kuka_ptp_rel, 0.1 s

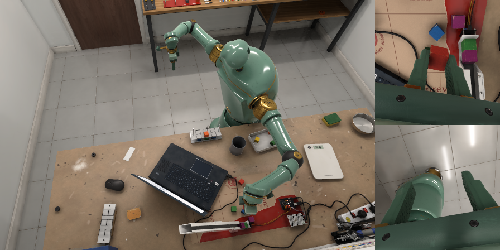R joints 137 88 -96 128 -126 136 8, 398 -392 913, 0 0 -100, -29 -96 0, 68. L joints 123 81 -91 76 136 -135 14, 478 610 893, -6 5 -100, 50 86 1, 24. Torso joints 141. Base. Camera 846 709 2036, -24 -47 -85, -89 45 0

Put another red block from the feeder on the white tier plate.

L: PTP_REL {A1 -0.37, A2 0.34, A3 0.35, A4 5.34, A5 1.05, A6 0.17, A7 0.92}
L: GRIP(0.0)
